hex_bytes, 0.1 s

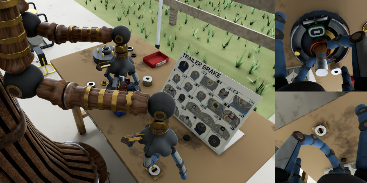R 69 701 411, 0 100 0, 56 0 83, 0, tips 0 -5 162, 116 0 177, 0 8 162, -115 0 177. L -77 680 810, -3 100 1, -94 -3 33, 49, tips 0 34 165, 118 0 177, 0 -35 164, -116 0 177. Base. Camera 797, 0 66 75, 100 0 0

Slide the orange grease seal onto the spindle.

800800800800800800FFF8008008008008008008008008008008008007F5803819800800800D34800800800800800800800800800800800800800800800
